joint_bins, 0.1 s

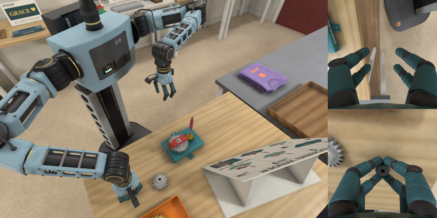R joints 98 67 -116 105 -92 71 -33, 449 -330 851, 0 0 -100, -35 -94 0, 1, tips 19 -7 131, 19 10 131, -19 8 132, -19 -8 131. L joints 104 39 -101 132 -83 81 -112, 319 84 955, 0 0 -100, -92 39 0, 46, tips 19 31 131, 19 -31 131, -19 -31 131, -19 31 131. Torso joints 680. Base. Camera 677 -405 1531, -39 53 -75, 82 57 -3

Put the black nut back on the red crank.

128 128 128 128 128 129 128 1 128 128 128 128 127 128 128 128 128 128 128 128 128 128 128 128 128 128 128 106 128 128 128 128 128 128 128 128 128 128 128 128 128 128 128 128
